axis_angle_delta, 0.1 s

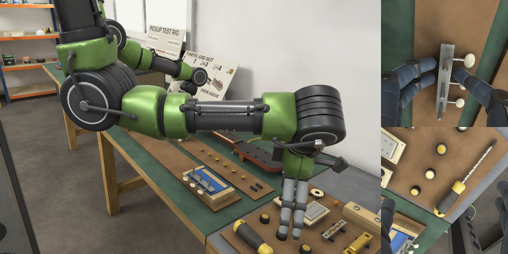R 424 -441 130, 0 0 -100, -72 -69 0, 126, tips 0 -75 146, 12 74 147, -12 74 147. L 511 137 24, 5 1 -100, -99 -12 -5, 22, tips 0 20 145, 12 -19 147, -12 -19 147. Base. Camera 13 -708 505, 49 77 -42, 85 -53 2

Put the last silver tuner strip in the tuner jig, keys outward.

right position: 0.0 0.0 0.0; thumb: 0.0 0.0 0.0; index: 0.0 0.0 0.0; middle: 0.0 0.0 0.0
left position: 0.0 0.0 -0.1; gripper: 1.6; thumb: 0.0 -0.5 0.0; index: 0.0 0.5 0.0; middle: 0.0 0.6 0.0
base: 0.0 0.0 0.0
